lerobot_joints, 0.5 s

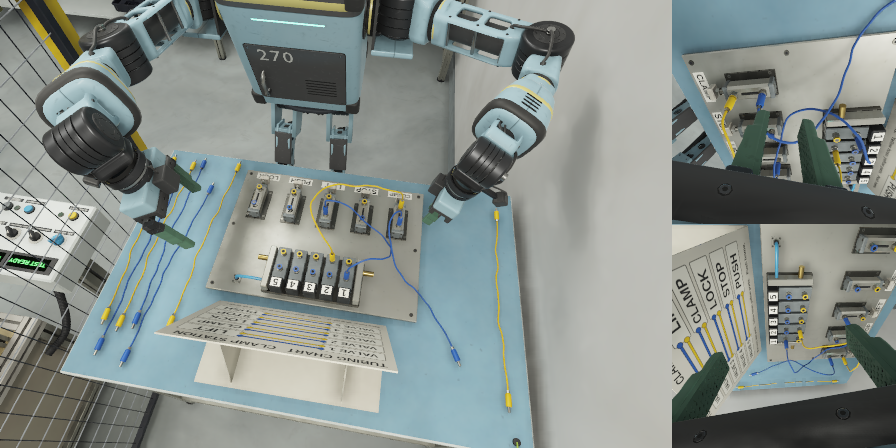R joints 116 10 -78 39 105 -98 -70, 623 -84 338, -9 36 -93, -97 -24 1, 110. L joints 123 67 -110 96 109 -81 -84, 462 380 202, -8 -22 -97, 94 -35 1, 28. Torso joints 472. Base. Camera 944 226 911, -51 -7 -86, -15 99 1
{"right_j1.pos": 115.5, "right_j2.pos": 9.7, "right_j3.pos": -77.7, "right_j4.pos": 39.2, "right_j5.pos": 105.3, "right_j6.pos": -98.1, "right_j7.pos": -69.7, "right_grip.pos": 100, "left_j1.pos": 122.5, "left_j2.pos": 66.5, "left_j3.pos": -109.6, "left_j4.pos": 96.3, "left_j5.pos": 108.6, "left_j6.pos": -81.4, "left_j7.pos": -83.8, "left_grip.pos": 26, "t1.pos": 471.8, "forward.pos": 0.0, "left.pos": 0.0, "turn_left.pos": 0.0}

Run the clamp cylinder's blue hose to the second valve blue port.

{"right_j1.pos": 115.7, "right_j2.pos": 9.7, "right_j3.pos": -77.6, "right_j4.pos": 39.3, "right_j5.pos": 105.3, "right_j6.pos": -98.1, "right_j7.pos": -69.6, "right_grip.pos": 100, "left_j1.pos": 122.7, "left_j2.pos": 56.7, "left_j3.pos": -114.5, "left_j4.pos": 90.5, "left_j5.pos": 92.7, "left_j6.pos": -77.7, "left_j7.pos": -89.7, "left_grip.pos": 26, "t1.pos": 471.3, "forward.pos": 0.0, "left.pos": 0.1, "turn_left.pos": 0.0}
